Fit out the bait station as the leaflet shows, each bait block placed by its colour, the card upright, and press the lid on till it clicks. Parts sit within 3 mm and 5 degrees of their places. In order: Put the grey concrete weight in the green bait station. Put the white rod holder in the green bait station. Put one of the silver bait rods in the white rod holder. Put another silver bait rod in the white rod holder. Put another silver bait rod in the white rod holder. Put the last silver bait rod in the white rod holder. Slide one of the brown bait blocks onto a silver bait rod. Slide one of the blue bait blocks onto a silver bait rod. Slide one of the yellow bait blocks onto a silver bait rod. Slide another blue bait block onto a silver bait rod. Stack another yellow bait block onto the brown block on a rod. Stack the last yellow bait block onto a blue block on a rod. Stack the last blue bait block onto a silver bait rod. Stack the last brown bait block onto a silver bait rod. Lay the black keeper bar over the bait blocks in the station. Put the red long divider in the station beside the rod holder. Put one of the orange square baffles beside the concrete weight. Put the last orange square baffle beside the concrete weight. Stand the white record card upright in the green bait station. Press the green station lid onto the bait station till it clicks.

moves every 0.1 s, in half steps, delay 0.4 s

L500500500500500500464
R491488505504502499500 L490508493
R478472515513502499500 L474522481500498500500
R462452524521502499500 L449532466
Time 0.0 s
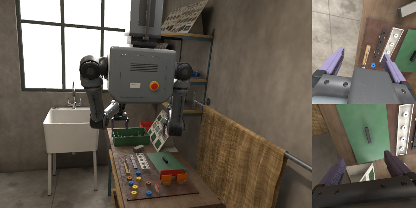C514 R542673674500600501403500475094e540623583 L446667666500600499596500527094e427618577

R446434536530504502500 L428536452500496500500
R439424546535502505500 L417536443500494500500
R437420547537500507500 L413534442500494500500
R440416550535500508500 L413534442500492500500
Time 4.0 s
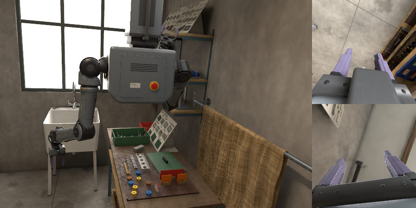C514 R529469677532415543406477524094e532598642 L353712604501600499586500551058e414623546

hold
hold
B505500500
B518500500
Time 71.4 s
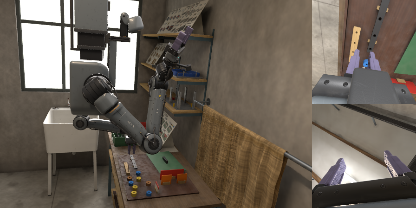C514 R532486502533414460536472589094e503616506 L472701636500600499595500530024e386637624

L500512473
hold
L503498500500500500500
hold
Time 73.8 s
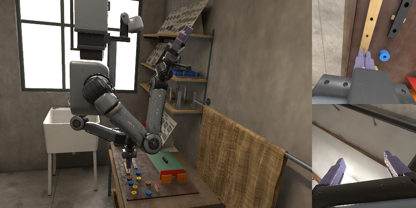C514 R532486502533414460536472589094e503616506 L470716618500600499595500530005e387637615

L503456506
L506444521
L511442541
L515458568
L517476594
L518488604
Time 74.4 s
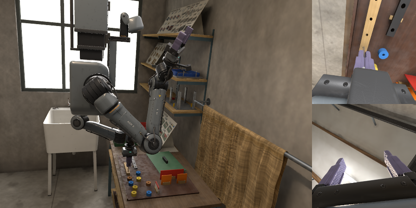C514 R532486502533414460536472589094e503616506 L470709619500600499595500530005e386637624

L516492605
L513492605
L509490604
L508490605
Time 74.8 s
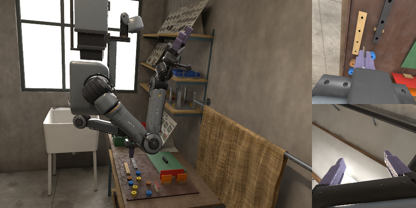C514 R532486502533414460536472589094e503616506 L474701636500600498595500530005e390638623

L506492606
L503492603
L502490605
L501490603
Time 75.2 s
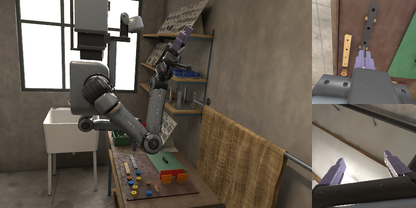C514 R532486502533414460536472589094e503616506 L476700656500600498595500530005e397640620

L501490600
L498492598
L495496600
L492494603
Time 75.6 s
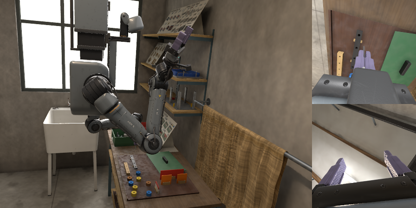C514 R532486502533414460536472589094e503616506 L477697682500600498595500530005e412643626

L491488607
L486488608
L483490608
L484490606
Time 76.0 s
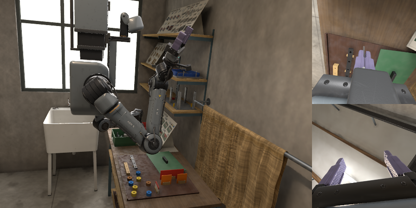C514 R532486502533414460536472589094e503616506 L477696704500600498595500530005e423642636

L485490607
L485498604
L482508596
L486520567
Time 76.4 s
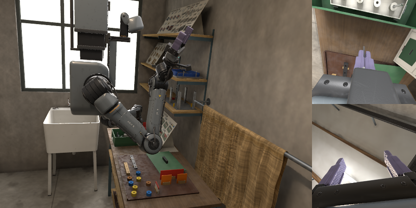C514 R532486502533414460536472589094e503616506 L474694728500600498595500530005e433637651

L491528541
L495520515
L498506504
hold
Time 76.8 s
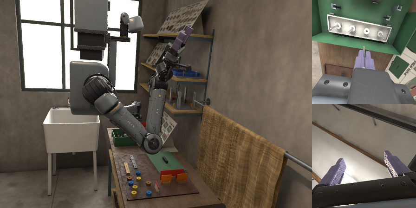C514 R532486502533414460536472589094e503616506 L470695750500600498595500530005e439628667

hold
L501502499
R500510500e500510500 L500510500e497512500
R500526500e500526500 L500526500e497528500
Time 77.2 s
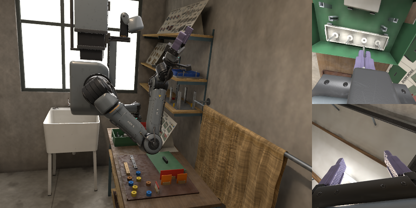C514 R532486502533414460536472589094e503616506 L469698753500600499595500530005e440626669

R500540500e500540500 L499538499e499540499
R500542500e500542500 L500542500e500542500
R500534500e503534500 L500534500e500538500
R500518500e504518502 L500518500e500522500
Le500506500
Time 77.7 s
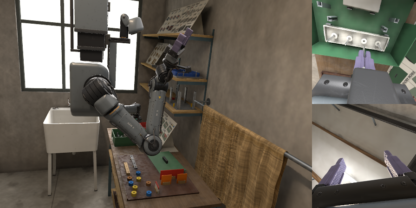C514 R532490502533414460536472589094e502622506 L469702753500600499595500530005e440631669

hold
hold
hold
L500502500
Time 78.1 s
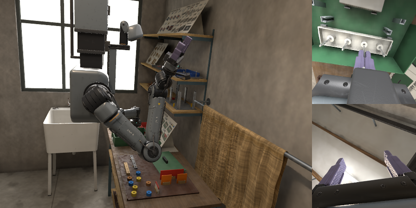C514 R532496502533414460536472589094e503626506 L469708753500600499595500530005e440637669

L500510503
L500520503
L500524500
L500524500
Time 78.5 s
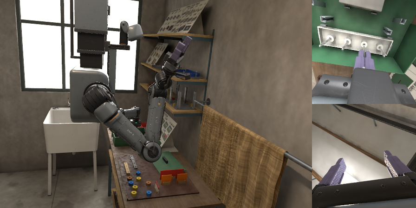C514 R532496502533414460536472589094e503626506 L469708753500600499595500530005e440636669

L500524500
L500522500
L499514499
hold
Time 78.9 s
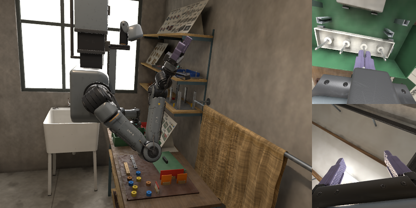C514 R532496502533414460536472589094e503626506 L469713753500600499595500530005e441635670

hold
L500504497500500500514
L500504497500500500512
hold
hold
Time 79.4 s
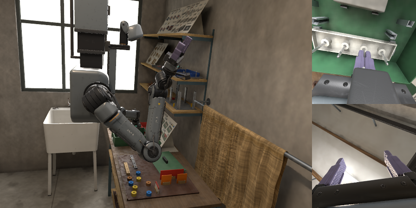C514 R532496502533414460536472589094e503626506 L469716753500600499595500530005e441635671

hold
hold
hold
hold
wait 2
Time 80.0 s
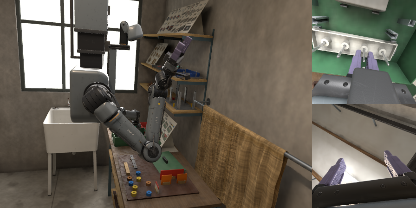C514 R532496502533414460536472589094e503626506 L469716753500600499595500530017e441635671

hold
hold
hold
hold
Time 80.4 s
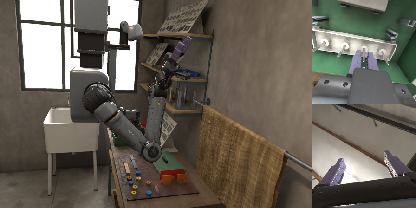C514 R532496502533414460536472589094e503626506 L469716753500600499595500530017e441635671

L499478501
L499456496
L503450468
L504458434500500500526
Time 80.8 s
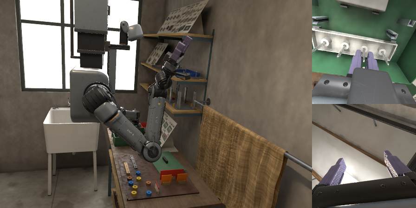C514 R532496502533414460536472589094e503626506 L469716753500600499595500530017e441635671

L503482407
L501500395
L504506393
L502508394
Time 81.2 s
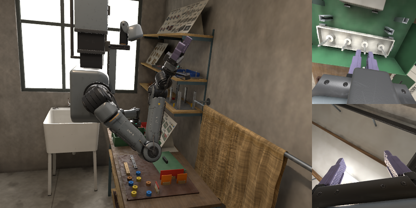C514 R532496502533414460536472589094e503626506 L470707749500600500595500530017e437641662

L502510394
L504510393
L505508394
L506508396
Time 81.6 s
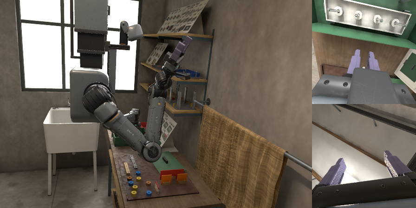C514 R532496502533414460536472589094e503626506 L470706726500600500595500530035e428650644

L505506397
L506506396
L505506397
L505508397
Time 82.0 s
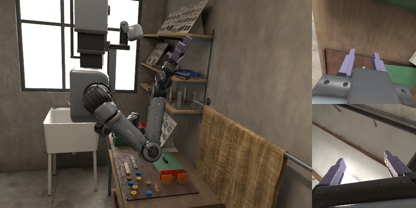C514 R532496502533414460536472589094e503626506 L471708703500600500595500530043e417653629

L504508398
L504506395
L504504395
L502504394
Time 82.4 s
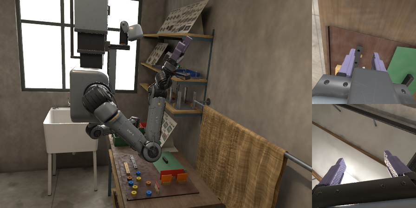C514 R532496502533414460536472589094e503626506 L472709680500600500595500530043e405652620

L501506395
L502506397
L505506397
L506506396
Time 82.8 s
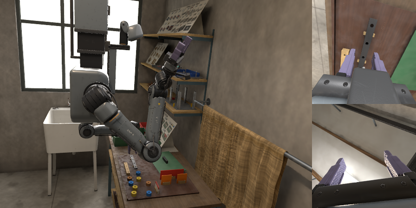C514 R532496502533414460536472589094e503626506 L473710659500600500595500530043e395650618

L506506396
L505506397
L505508397
L506512401
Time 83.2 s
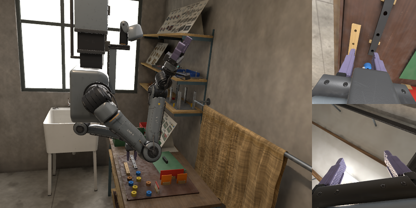C514 R532496502533414460536472589094e503626506 L473712633500600500595500530043e388648628

L507518422
L505520449
L504512475
hold
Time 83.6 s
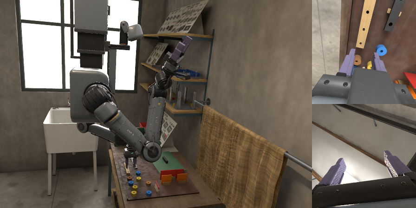C514 R532496502533414460536472589094e503626506 L474714610500600500595500530043e395649636

hold
L500500500
L499502499500498500500
L500512500
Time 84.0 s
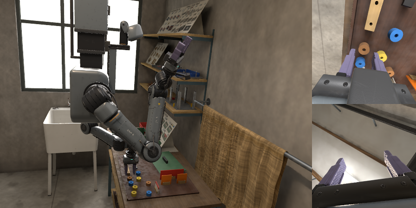C514 R532496502533414460536472589094e503626506 L475717600500600500595500530043e398650633

L499522501
L497534500
L499542501
L499536501
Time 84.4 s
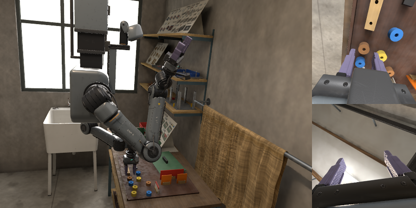C514 R532496502533414460536472589094e503626506 L474717600500600499595500531043e397650632

L499526501500500500500
L500514500
L500504500
hold
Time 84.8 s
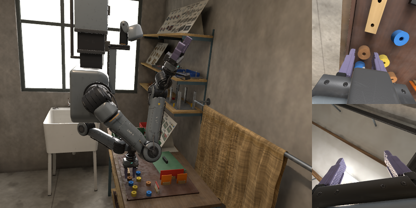C514 R532496502533414460536472589094e503626506 L474725601500600499595500531043e394650622

L500500500500500500460
L500500500500500500460
L500500500500500500460
hold
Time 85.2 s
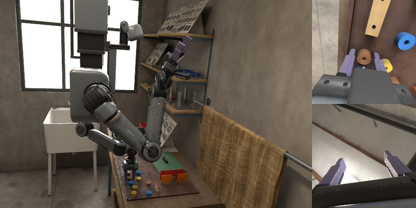C514 R532496502533414460536472589094e503626506 L474728601500600499595500531043e394649620

L500500500500500500490
L500500500500500500490
L500500500500500500490
hold
hold
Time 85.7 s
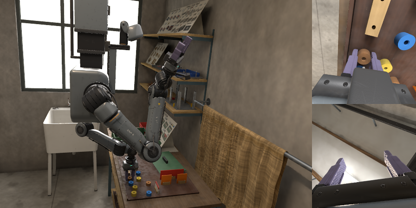C514 R532496502533414460536472589094e503626506 L474728601500600499595500531031e394649620

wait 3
L500476500
L503454506
L507448537
L510450567
L511464588
L508480599
L506488601
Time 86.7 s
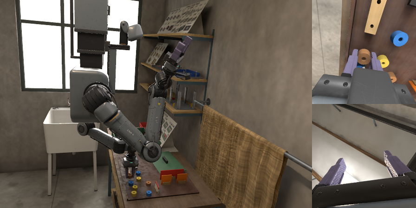C514 R532496502533414460536472589094e503626506 L475720604500600499595500531031e395650628

L505490602
L503490603
L499492605
L496492605
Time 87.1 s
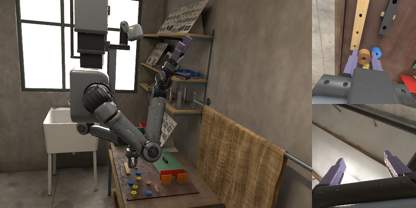C514 R532496502533414460536472589094e503626506 L477714625500600499595501531031e392649627

L494492604
L492492606
L489492606
L484492606
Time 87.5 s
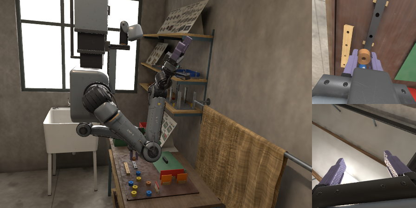C514 R532496502533414460536472589094e503626506 L477712648500600499595500531031e395650620

L479492604
L475492600
L475490597
L473490597
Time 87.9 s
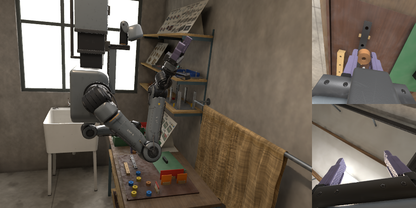C514 R532496502533414460536472589094e503626506 L474710671500600499595500531031e403652619

L468490601
L465490598
L463490595
L459490593
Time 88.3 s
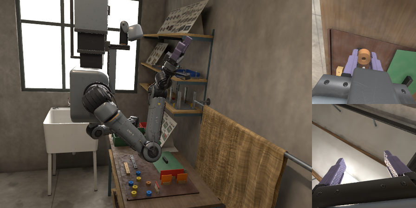C514 R532496502533414460536472589094e503626506 L469708693500600499595500531031e412653624

L454490592
L451490592
L449490592
L446492591
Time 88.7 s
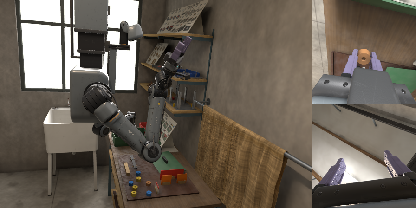C514 R532496502533414460536472589094e503626506 L460706714500600499595500531031e420652635

L448498584
L460508562
L475516537
L488514517
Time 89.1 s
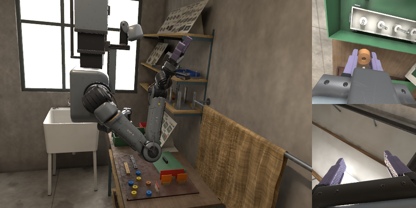C514 R532496502533414460536472589094e503626506 L449704735500600499595500531031e424649648

hold
hold
hold
L501506499
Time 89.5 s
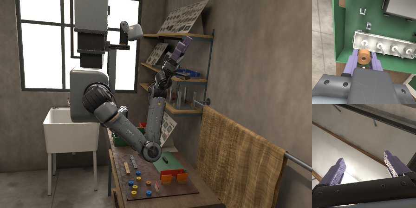C514 R532496502533414460536472589094e503626506 L443707745500600499595500531031e426646656

L504512499
L504514499
L503514500
L501516501
L500516500
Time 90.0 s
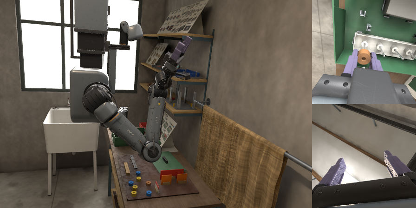C514 R532496502533414460536472589094e503626506 L443707745500600499595500531031e426646656

L501510499
hold
hold
hold
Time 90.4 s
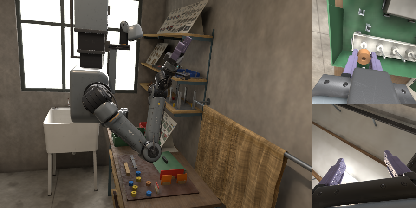C514 R532496502533414460536472589094e503626506 L444711745500600499595500531031e427646656

L499514501
L497530503
L499542501
L500544500
